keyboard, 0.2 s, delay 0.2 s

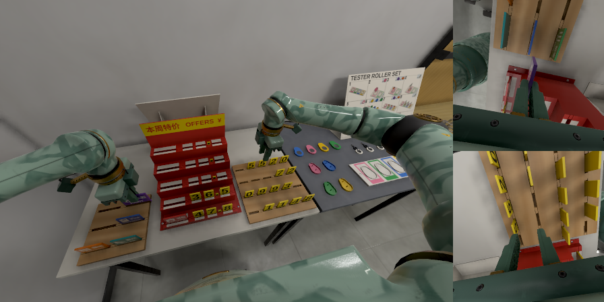R 148 449 393, -1 100 0, 22 0 -98, 30. L -281 431 208, 0 100 0, -22 0 98, 4. Base. Camera 591, 0 74 68, 100 0 0

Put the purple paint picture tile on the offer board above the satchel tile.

R> d26 f23 w21 L> d32 f17 w8 x4
